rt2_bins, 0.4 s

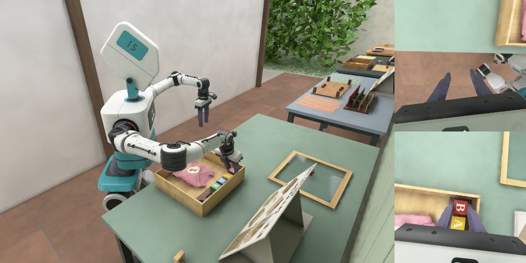R 551 -161 50, 25 25 -93, 72 -70 0, 39. L 425 231 136, 0 0 -100, -56 -83 1, 60. Base. Camera 352 -1090 801, 2 88 -48, 100 -4 -3

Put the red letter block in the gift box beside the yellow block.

0 128 128 127 128 128 128 197 128 128 128 128 128 128 136 128 128 128
